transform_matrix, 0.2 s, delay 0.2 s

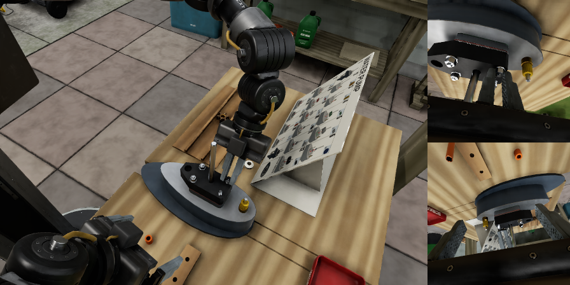R 466 -7 992, 17 56 -81, -96 29 0, 110. L 551 200 945, -8 -47 -88, 98 -17 0, 12. Base. Camera 602 -128 1468, -18 61 -77, 94 34 5
right matrix: -0.236 -0.956 0.174 0.466 -0.773 0.293 0.563 -0.007 -0.589 -0.002 -0.808 0.992; gripper: 0.110
left matrix: 0.155 0.985 -0.079 0.551 0.867 -0.174 -0.467 0.200 -0.474 0.004 -0.881 0.945; gripper: 0.012
base: 0.000 0.000 0.000

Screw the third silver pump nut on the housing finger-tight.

left matrix: 0.368 0.909 -0.195 0.552 0.802 -0.417 -0.429 0.199 -0.471 0.001 -0.882 0.944; gripper: 0.000
